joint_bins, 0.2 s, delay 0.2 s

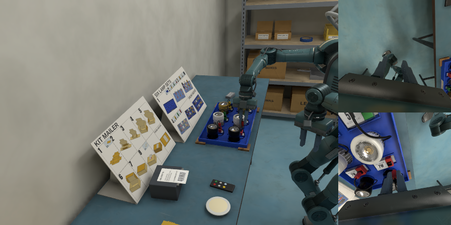R joints 88 21 -95 86 -90 67 -5, 509 -2 886, 9 27 -96, -94 35 0, 12. L joints 69 85 -56 132 -82 101 92, 310 335 979, 0 0 -100, 70 -71 0, 39. Torso joints 356. Base. Camera 656 1213 1605, 16 -87 -47, -99 -13 -10

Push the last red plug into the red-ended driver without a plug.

126 128 127 126 127 126 125 1 128 128 128 128 128 128 128 90 128 128 128 128
